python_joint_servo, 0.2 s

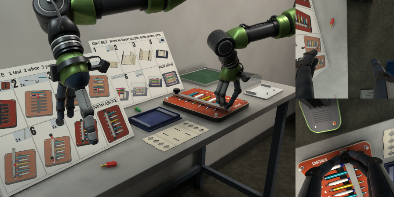R joints -63 32 45 -15 -111 -23, 330 218 58, 1 5 -100, 8 100 5, 19, tips 0 -18 145, 12 17 146, -12 17 147. L joints 71 53 29 -38 -95 -70, 224 843 186, -1 0 -100, -100 2 1, 126, tips 0 75 145, 12 -74 147, -12 -74 147. Torso joints 816. Base. Camera -320 1050 449, 76 -55 -34, -58 -81 -1
right.servo_j([-1.101, 0.558, 0.786, -0.255, -1.941, -0.406])
right.gripper.move(0.019)
right.move_thumb(0.000, -0.018, 0.145)
right.move_index(0.012, 0.017, 0.146)
right.move_middle(-0.012, 0.017, 0.147)
left.servo_j([1.238, 0.918, 0.502, -0.664, -1.654, -1.230])
left.gripper.move(0.126)
left.move_thumb(0.000, 0.075, 0.145)
left.move_index(0.012, -0.074, 0.147)
left.move_middle(-0.012, -0.074, 0.147)
torso.move(0.816)
base.move(0.000, 0.000, 0.000)

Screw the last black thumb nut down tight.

right.servo_j([-1.052, 0.582, 0.745, 0.006, -1.974, 0.006])
right.gripper.move(0.003)
right.move_thumb(0.000, -0.012, 0.143)
right.move_index(0.012, 0.013, 0.145)
right.move_middle(-0.012, 0.012, 0.145)
left.servo_j([1.239, 0.918, 0.504, -0.664, -1.655, -1.231])
